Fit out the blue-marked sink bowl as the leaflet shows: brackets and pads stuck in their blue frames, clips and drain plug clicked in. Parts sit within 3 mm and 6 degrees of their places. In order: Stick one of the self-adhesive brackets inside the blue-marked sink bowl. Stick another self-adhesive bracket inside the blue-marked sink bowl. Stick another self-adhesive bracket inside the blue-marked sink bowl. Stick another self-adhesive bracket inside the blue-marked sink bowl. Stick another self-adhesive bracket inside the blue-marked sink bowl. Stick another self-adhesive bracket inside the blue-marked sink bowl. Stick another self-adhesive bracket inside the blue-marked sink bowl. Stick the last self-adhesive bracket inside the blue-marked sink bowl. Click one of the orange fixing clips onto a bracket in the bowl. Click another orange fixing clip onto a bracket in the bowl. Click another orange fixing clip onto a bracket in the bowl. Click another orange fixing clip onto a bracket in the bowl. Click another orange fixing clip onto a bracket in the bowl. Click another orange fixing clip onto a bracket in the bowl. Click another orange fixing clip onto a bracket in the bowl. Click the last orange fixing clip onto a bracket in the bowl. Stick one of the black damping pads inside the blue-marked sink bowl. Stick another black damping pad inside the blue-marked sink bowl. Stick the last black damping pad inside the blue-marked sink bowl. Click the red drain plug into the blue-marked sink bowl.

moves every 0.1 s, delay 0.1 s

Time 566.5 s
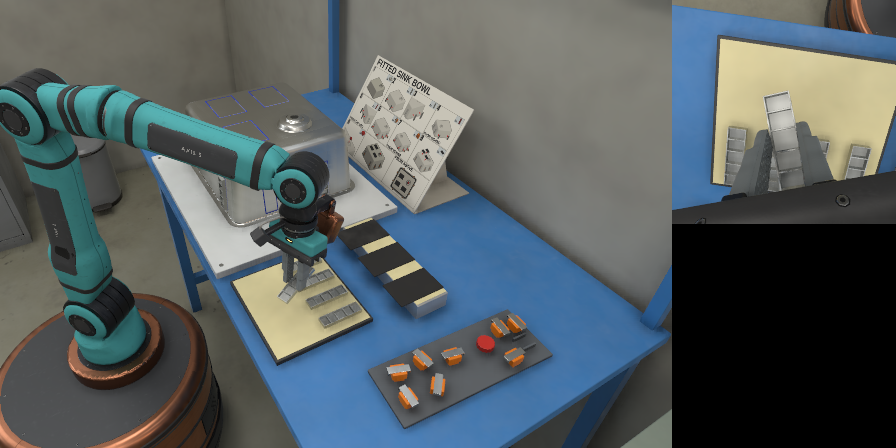C539 R477681432496600494417500556025

R497497534514483491500
R496496535515484492500
R496495535515484493500
R495494537516484493500
R494495537517484494500
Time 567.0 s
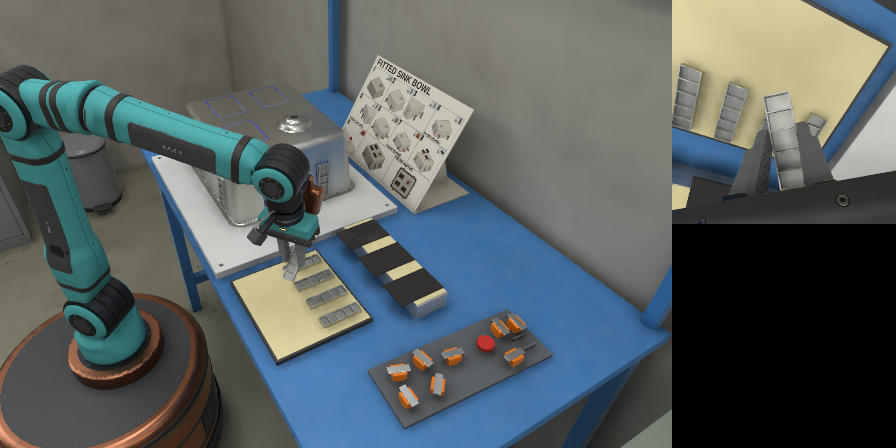C539 R476679448506598516406500533025

R494495538517484495500
R493495538517483496500
R491495538517483497500
R489495538517484498500
R489496538517484499500
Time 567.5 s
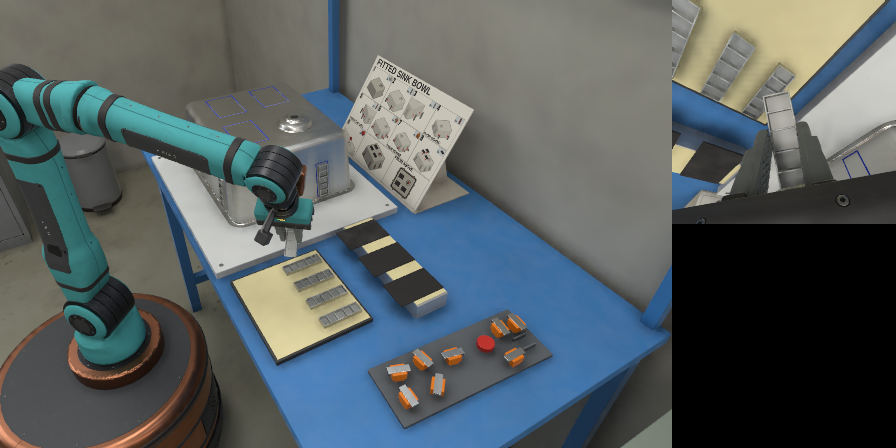C539 R473678464505592540401500511025

R490496537517484500500
R491497535517483501500
R490498533517483501500
R489500531517483502500
R489502530517483503500
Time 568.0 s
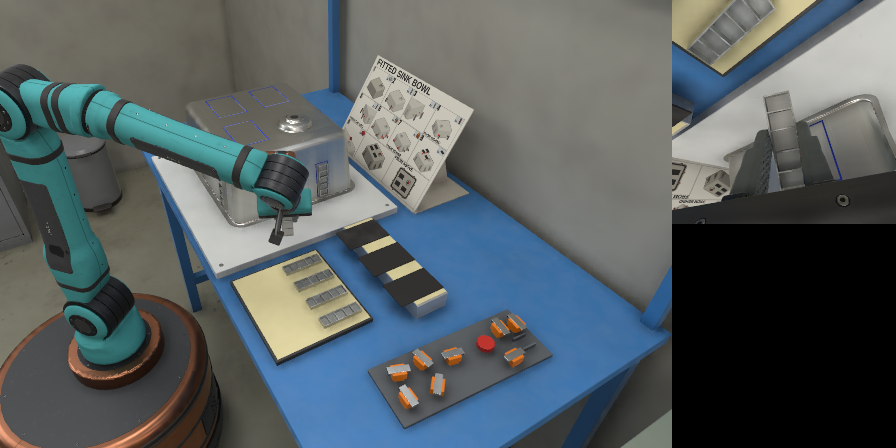C539 R469677479492579561401501485025

R490504528517483504500
R490506527516483505500
R489507526516483506500
R489508528514484506500
R487508530513485506500
